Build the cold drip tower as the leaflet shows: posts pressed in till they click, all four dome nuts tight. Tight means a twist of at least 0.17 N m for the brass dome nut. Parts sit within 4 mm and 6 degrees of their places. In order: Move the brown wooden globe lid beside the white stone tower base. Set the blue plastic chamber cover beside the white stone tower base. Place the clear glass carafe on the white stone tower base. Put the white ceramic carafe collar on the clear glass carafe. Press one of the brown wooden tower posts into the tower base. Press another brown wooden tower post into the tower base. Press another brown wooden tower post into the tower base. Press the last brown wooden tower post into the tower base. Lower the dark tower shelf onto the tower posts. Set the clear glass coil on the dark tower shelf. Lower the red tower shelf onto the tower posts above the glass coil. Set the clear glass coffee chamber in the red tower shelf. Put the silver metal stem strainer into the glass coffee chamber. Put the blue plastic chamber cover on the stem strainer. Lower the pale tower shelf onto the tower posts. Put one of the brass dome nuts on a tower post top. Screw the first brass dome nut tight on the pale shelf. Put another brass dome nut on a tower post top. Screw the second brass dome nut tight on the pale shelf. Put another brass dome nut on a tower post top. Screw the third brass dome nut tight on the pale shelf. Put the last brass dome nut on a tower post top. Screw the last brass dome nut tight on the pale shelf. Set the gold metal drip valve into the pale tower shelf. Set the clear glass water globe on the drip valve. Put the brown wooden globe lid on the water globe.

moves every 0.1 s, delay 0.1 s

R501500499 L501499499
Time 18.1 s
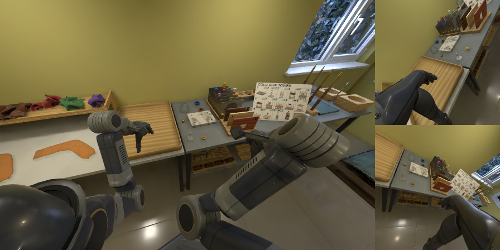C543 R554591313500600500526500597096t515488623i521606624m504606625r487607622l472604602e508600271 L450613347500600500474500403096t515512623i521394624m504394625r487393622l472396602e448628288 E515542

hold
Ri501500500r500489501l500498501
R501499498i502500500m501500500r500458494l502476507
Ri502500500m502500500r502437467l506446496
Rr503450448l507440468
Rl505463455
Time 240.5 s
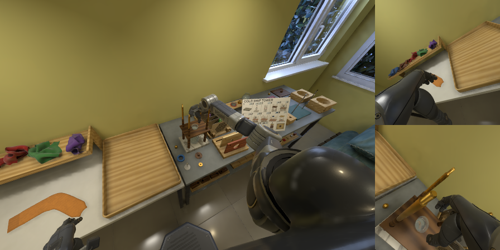C546 R514641409507600506444500583067t515506625i524588626m506587626r490540566l479539559e573592324 L405652257491599510567513427096t515512623i521394624m504394625r487393622l472396602e499615221 E474546

R501438497e507473509
R505440493e509474506
R518454481500501501500e522485493
R533470468500503502500e535498478
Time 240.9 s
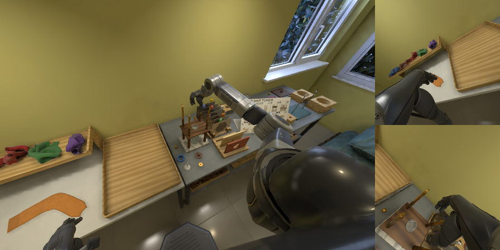C546 R518616405507600506444499583067t515506625i524588626m506587626r490540566l479539559e580582324 L405652257491599510567513427096t515512623i521394624m504394625r487393622l472396602e500615220 E474546

R543486460500504502500e539509467
R546498458500504502500e538516459
R548510462500504502500e533521454
R549518468500503502500e526523451
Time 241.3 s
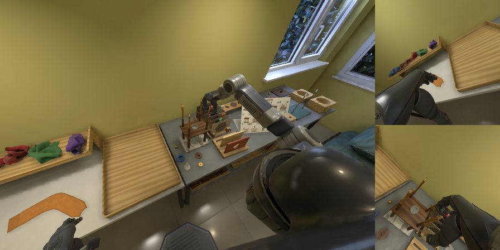C546 R537614389504600507450496586067t515506625i524588626m506587626r490540566l479539559e596588307 L405652257491599510567513427096t515512623i521394624m504394625r487393622l472396602e499615221 E474546

R549527477500503503500e518525452
R548535485500504503500e510526456
R546540491500504502500e502524463
R543543497501504502500e497521470
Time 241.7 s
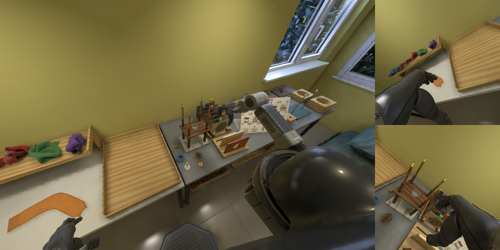C546 R559629382500600507455494589067t515506625i524588626m506587626r490540566l479539559e602599287 L404652257491599510567513427096t515512623i521394624m504394625r487393622l472396602e499615221 E474546

R542545500501504502500
R541545502501504502500
R540544502501504502500
R538543502501504501500
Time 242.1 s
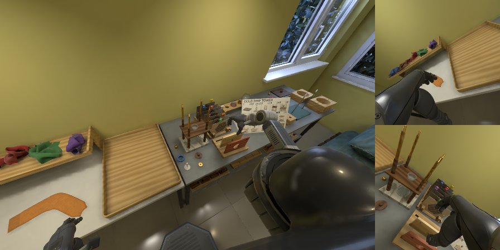C546 R577649384497600509460491591067t515506625i524588626m506587626r490540566l479539559e598608280 L405652257491599510567513427096t515512623i521394624m504394625r487393622l472396602e499615221 E474546

R531540501501503501500e494509499
R522536501e494506502
R512529500500501500500e493506503
R504522499e494506502
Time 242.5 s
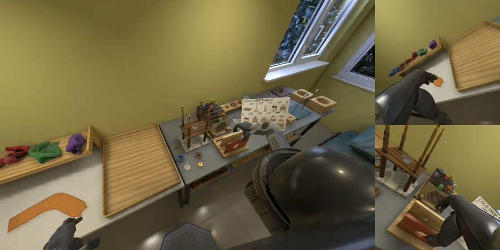C546 R587666385496599509463490592067t515506625i524588626m506587626r490540566l479539559e595611280 L404652257491599510567513427096t515512623i521394624m504394625r487393622l472396602e499615221 E474546

R500512499e496504501
Re499501500
hold
hold
hold
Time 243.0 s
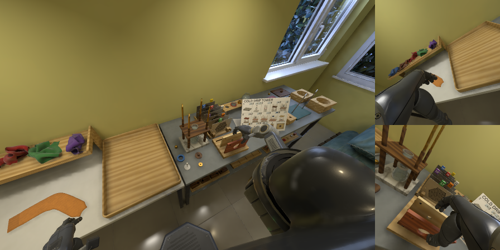C546 R588669385496600509463490592067t515506625i524588626m506587626r490540566l479539559e594612280 L404652257491599510567513427096t515512623i521394624m504394625r487393622l472396602e499615221 E474546

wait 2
Rt500496500i499505500m500503500r500499505l500499501
Rt500489500i498512500m499509500r499502527l501497514
R500499498t500485499i497513500m498515500r498529551l499509538
Rt500486498i498512498m498515499r498555549l495542546
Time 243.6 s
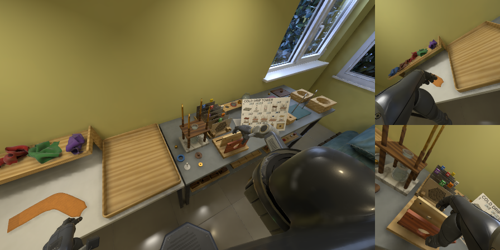C546 R588669385496600509463490592088t515496625i522600626m505596626r489543597l480536577e594612280 L404652257491599510567513427096t515512623i521394624m504394625r487393622l472396602e499615221 E474546

Rr499562525l491561529
Rm499505500r500533505l495550505
Rr500517498l499525494
Rr500507498l500510496
